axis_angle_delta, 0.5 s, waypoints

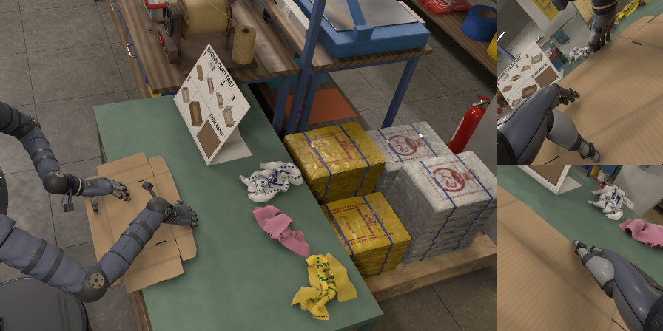R 609 -82 851, -14 18 -97, 97 24 -10, 0, tips 65 96 80, 23 81 105, 4 84 111, -13 78 106, -32 68 91. L 427 53 860, 34 -1 -94, -94 1 -34, 96, tips 15 12 123, 21 -106 124, 4 -106 126, -13 -107 122, -28 -104 102. Base. Camera 313 -1116 2270, 33 62 -72, 93 -36 11

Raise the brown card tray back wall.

right position: 0.0 0.0 0.0; rotation: -0.33 0.79 0.52 0.1; thumb: 0.0 0.0 0.0; index: 0.0 0.0 0.0; middle: 0.0 0.0 0.0; ring: 0.0 0.0 0.0; little: 0.0 0.1 0.1
left position: -0.2 0.1 1.7; rotation: 0.02 0.22 -0.98 1.5; thumb: 0.0 0.0 0.0; index: 0.0 0.0 0.0; middle: 0.0 0.0 0.0
base: 0.0 0.0 0.0
